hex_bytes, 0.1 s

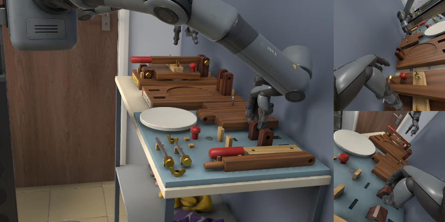R 273 379 989, -1 100 3, -23 -3 97, 28, tips 17 24 123, 25 68 125, 6 70 124, -13 40 66. L 98 268 1583, 15 98 -14, -72 21 66, 71, tips 17 13 122, 29 -106 124, 6 -44 75, -13 -40 67. Base. Camera 1246, 2 34 94, 100 -6 0

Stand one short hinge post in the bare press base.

7FC802807800800800CA580180E8007FC7D97F48007E880080080080080080080080080080041B800800800800800800800800800800800800800800800
